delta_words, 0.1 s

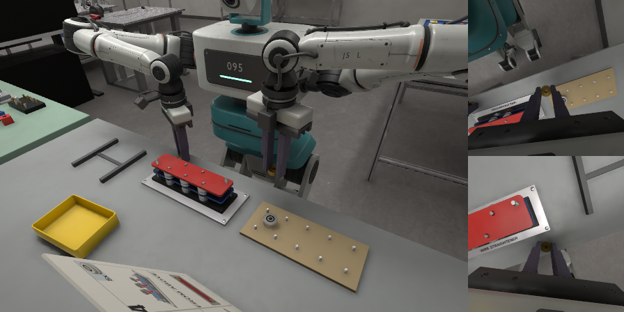R -174 474 657, 0 100 -1, -47 0 88, 25. L 73 396 480, -1 100 1, 71 1 -71, 25. Base. Camera 492, -3 60 80, 100 5 0

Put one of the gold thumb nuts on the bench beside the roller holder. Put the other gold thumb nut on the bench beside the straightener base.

R right 0 tipaway 0 close 25 L right 16 down 30 cw 17 close 25 B500500500
